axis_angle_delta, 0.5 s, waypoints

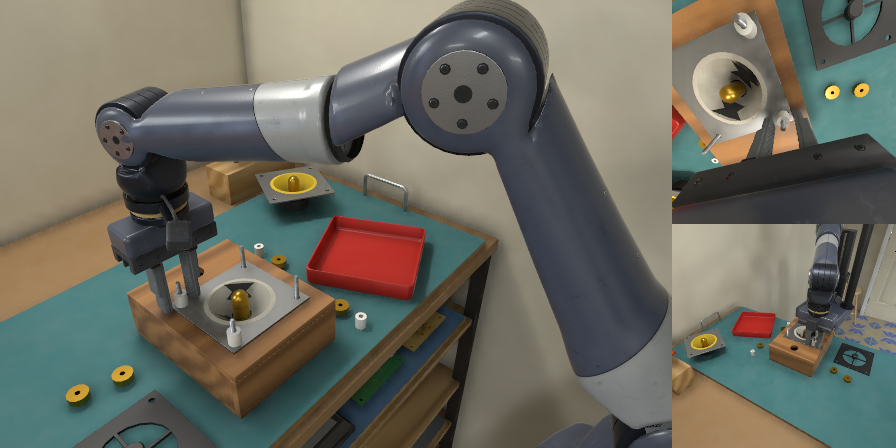R 561 236 100, 0 0 -100, -8 100 0, 30. Camera 67 421 511, 62 -58 -53, -68 -73 0

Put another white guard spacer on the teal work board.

position: 0.0 0.0 0.0; rotation: 0.08 -0.14 0.99 0.4; gripper: 0.0
